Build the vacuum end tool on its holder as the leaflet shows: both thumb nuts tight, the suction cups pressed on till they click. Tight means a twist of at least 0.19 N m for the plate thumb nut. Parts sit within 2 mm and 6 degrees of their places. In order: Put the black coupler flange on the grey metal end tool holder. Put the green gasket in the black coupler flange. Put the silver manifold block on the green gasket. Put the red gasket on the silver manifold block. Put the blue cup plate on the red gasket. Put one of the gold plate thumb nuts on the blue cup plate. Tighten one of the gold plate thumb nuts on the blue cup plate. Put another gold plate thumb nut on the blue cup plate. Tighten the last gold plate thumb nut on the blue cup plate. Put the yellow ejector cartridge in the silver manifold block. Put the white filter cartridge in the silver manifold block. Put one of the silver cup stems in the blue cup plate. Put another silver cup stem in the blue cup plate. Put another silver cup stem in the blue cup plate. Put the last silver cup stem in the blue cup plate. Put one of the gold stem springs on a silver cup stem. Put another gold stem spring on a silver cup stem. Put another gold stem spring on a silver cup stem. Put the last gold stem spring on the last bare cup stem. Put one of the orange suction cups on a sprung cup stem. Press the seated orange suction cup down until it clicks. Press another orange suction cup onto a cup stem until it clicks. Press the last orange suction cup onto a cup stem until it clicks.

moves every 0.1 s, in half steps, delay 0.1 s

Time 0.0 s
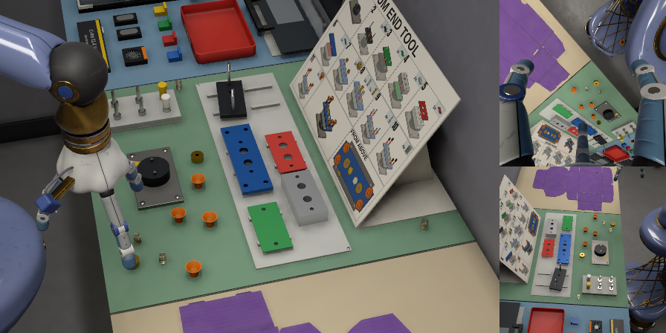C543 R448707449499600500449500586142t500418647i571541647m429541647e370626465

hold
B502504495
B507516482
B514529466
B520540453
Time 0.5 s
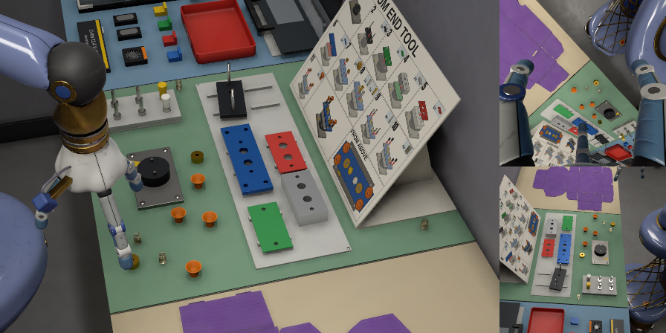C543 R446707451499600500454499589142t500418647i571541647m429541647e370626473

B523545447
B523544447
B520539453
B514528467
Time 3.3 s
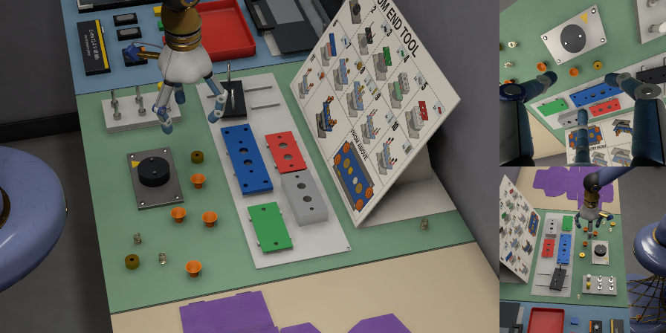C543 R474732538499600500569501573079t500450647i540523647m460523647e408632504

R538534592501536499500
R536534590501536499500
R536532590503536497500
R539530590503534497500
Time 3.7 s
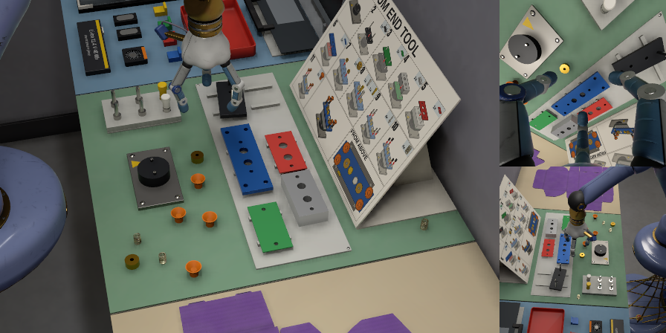C543 R482740559499600500586501551084t500451647i543525647m457525647e422640515

R539532593501534499500
R539534590500536497500
R535540586500536497500
R530546577501534499500
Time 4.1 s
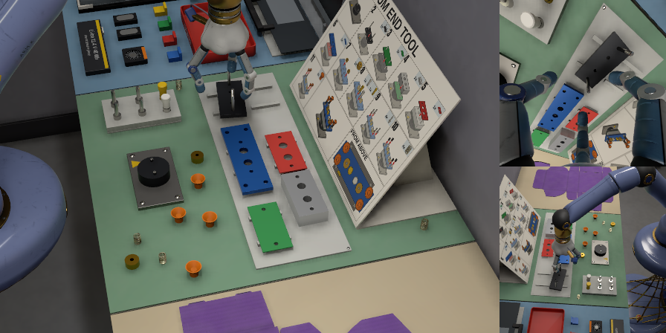C543 R490747579499600500597501526084t500451647i543525647m457525647e431653529

R524550554503524497500
R514546529503516497500
R506526511
hold
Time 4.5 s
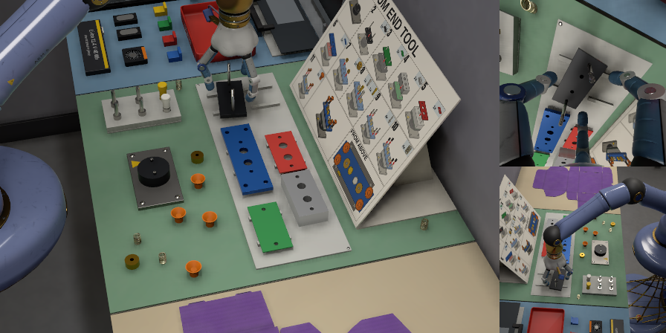C543 R494757590499600500600500509084t500451647i543525647m457525647e436666539

hold
hold
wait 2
R501498499
hold
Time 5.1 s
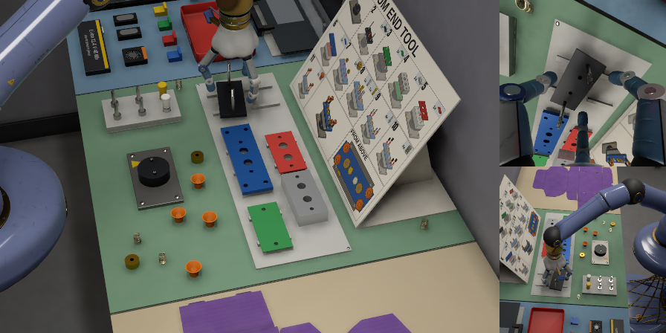C543 R494758590500600501600500509084t500451647i543525647m457525647e437667539

hold
hold
R501514499
R501528499499500499500
R501532499
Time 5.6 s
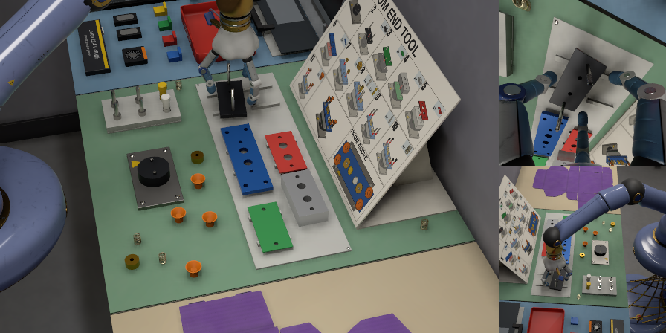C543 R494760589500600501600500509084t500451647i543525647m457525647e437667539

R501528499
R501516499
hold
hold
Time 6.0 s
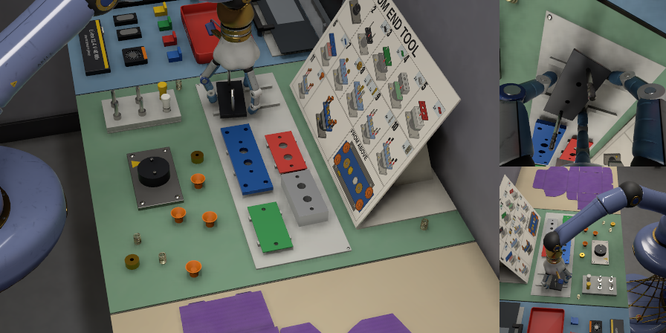C543 R495765589501600500600499509084t500451647i543525647m457525647e438670540

Rt500506500i495497500m505497500
Rt500511500i491494500m509494500
Rt500512500i490494500m510494500
Rt500498500i501501500m511494500
Rt500505499i493496499m505497499
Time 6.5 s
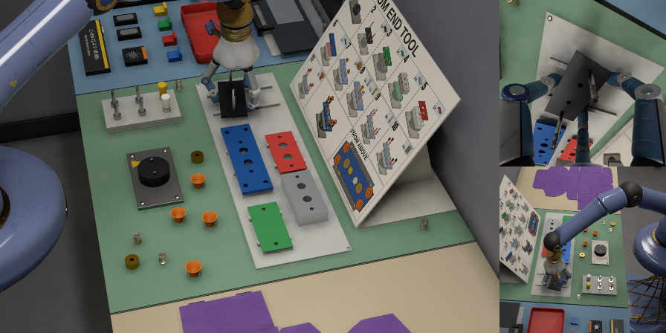C543 R495764589501600500600499509073t500456647i540523647m463522647e438670540

Rt500511497i486491496m510493497
Rt500519495i479487494m513492495
Rt500518496i481488495m512491496
Rt500519496i482487496m513489496
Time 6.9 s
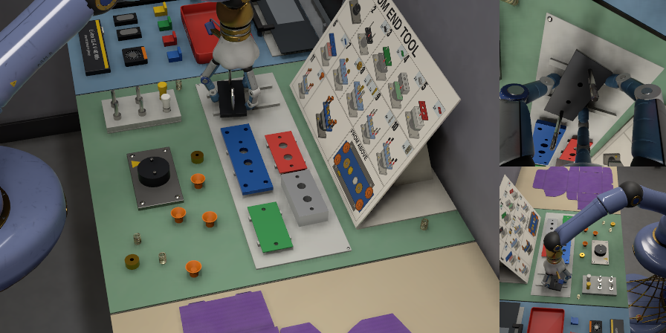C543 R494764590501600501600499509066t500457646i536522646m469521646e438670540

Rt500518496m511489496
Ri484486495
Rm509488496
hold
R500488494
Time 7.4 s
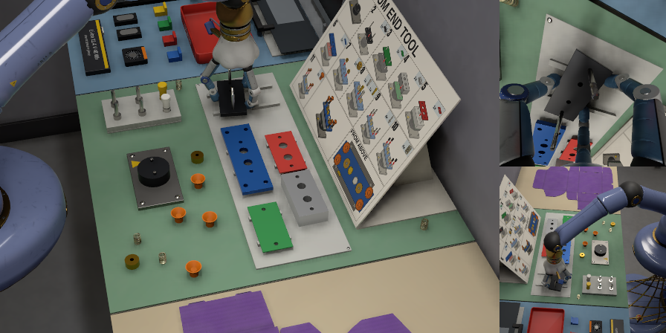C543 R495764590501600501600499509065t500456646i536521646m470520646e438670540

R498464493i485485495m508487497
R489444479500498500500
R471436460500496500500i494487497m506486497
R458448440499494501500
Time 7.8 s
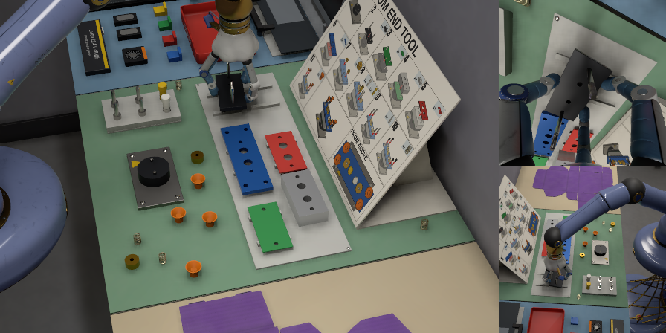C543 R494758588501600501600499510061t500456647i530520645m470520645e436665538

R447468422499494501500i496487498m505486497
R444486413500494503500
R442494412500492503500m504485497
R442498412499492501500i488491496m512490496
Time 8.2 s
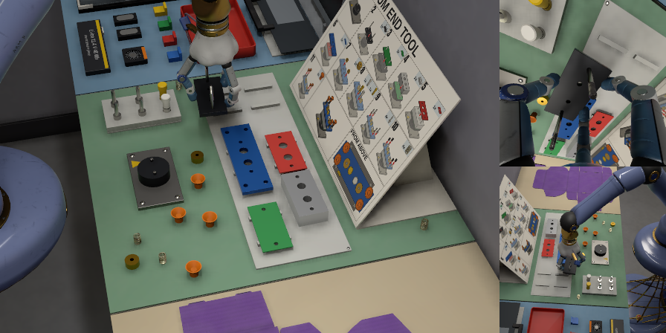C543 R483750572501600501599499514061t500455647i530520645m470520646e427648527

R444496410499494501500
R444496410499494501500
R444500413499492501500i493489497m508489496
R446504420499494501500i496489498m506489497
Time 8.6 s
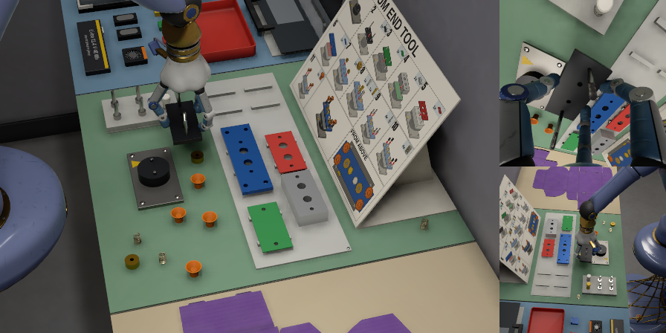C543 R470750552501600501598498520056t500456647i525521645m475520645e416637515

R449508429500494503500
R462514446i497488497m504488497
R482524472
R494524492
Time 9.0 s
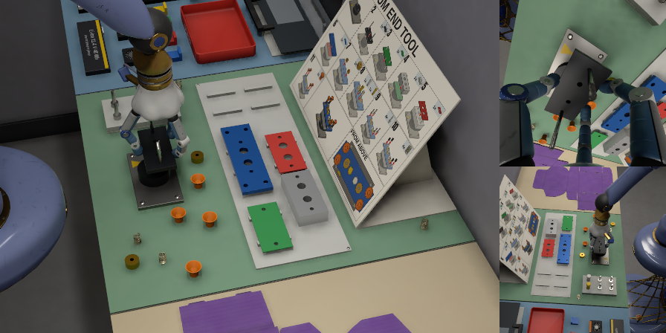C543 R459753536501600502597498524056t500456647i525520645m475520645e409632508

Ri497487498m504487497
hold
hold
Ri493491497m507490497
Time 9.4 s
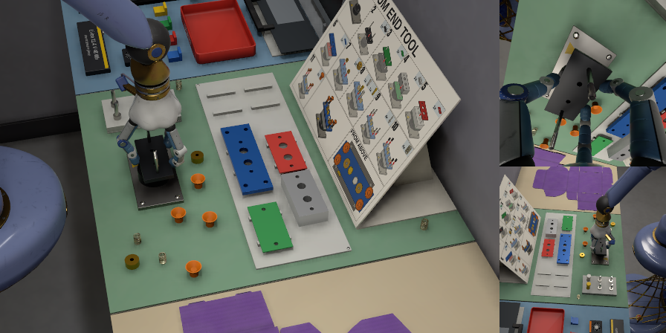C543 R459755535500600502597499524056t500456647i526520645m475520645e410633508

hold
hold
R499500501
hold
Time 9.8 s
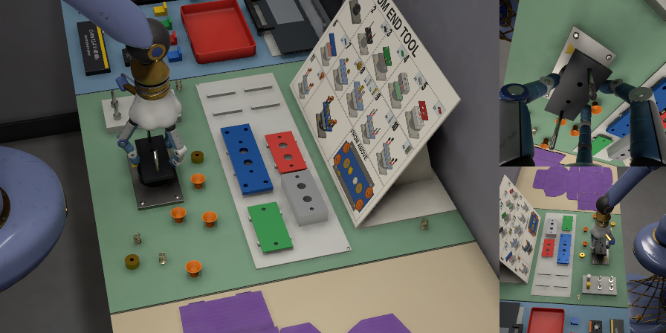C543 R459755536500600502597499524056t500456647i525520645m476520645e410633508

hold
hold
R497504497497500500500
R496508496494502503500
R499506499
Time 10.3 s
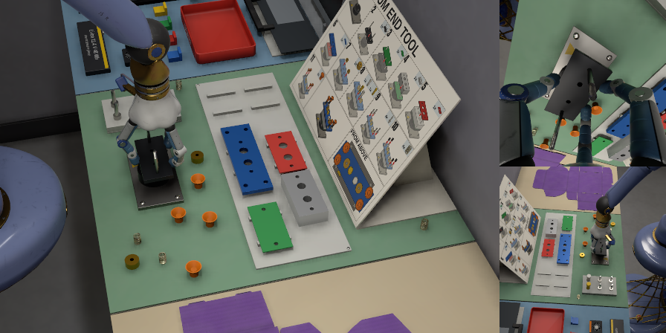C543 R458756535500600501597499524056t500456647i525521645m476520645e410633509

R500502500
hold
hold
R500502500i494489497m505489497
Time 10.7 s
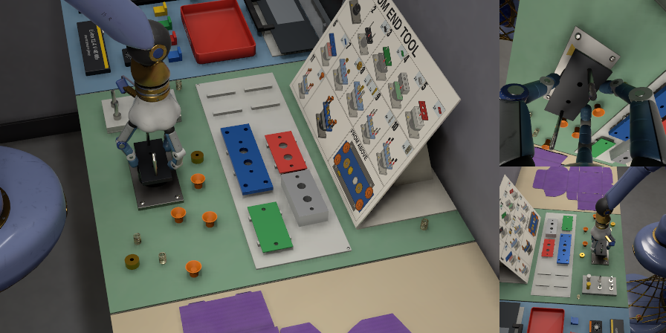C543 R458757535499600499597501523056t500456647i525521645m476520645e411634510

R501504501
R500508503
R499510501
hold
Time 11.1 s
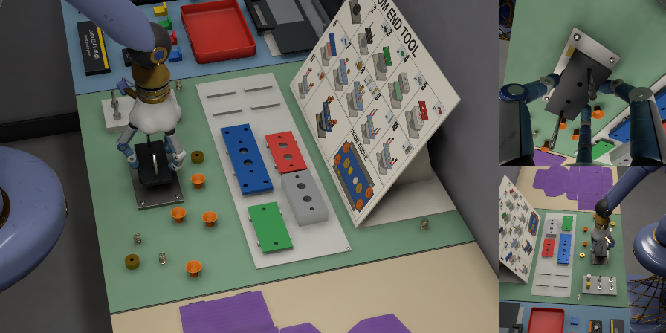C543 R458759536499600499597501523055t500456647i524520644m476520645e413634510

hold
hold
R500502500
R500506500t500514498i495493498m505493498
Rt500505499i499497499m501497499
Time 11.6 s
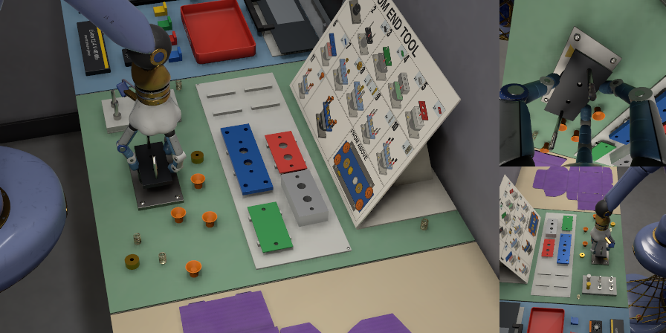C543 R458759536499600499597501523055t500456647i524520644m476520645e413635510

R501498501t500499500i501500500m499500500
Rt500499500i502500500m499500500
Rt500499500i502501500m498501500
R500500500t500498500i503501500m498501500
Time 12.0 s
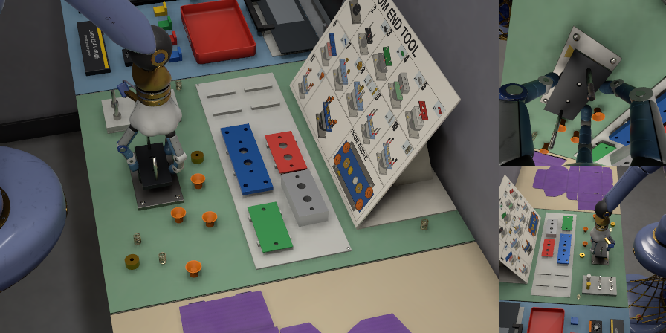C543 R458760536499600499597501523059t500453647i525521644m475521645e413635511

Rt500495500i508503501m492503501
Rt500490500i515505502m484505502
Rt500492500i515504502m484504502
Rt500497500i511502501
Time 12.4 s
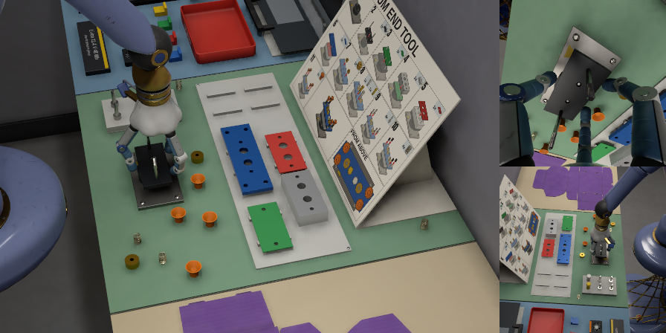C543 R458760536499600499597501523072t500448647i532524646m468523646e413635511

R500498500499498499500t500502500i500497500m500497500
R499484499500496500500t500508500i497496500
R500462497500492500500t500512500
R503448494500482500500t500502500
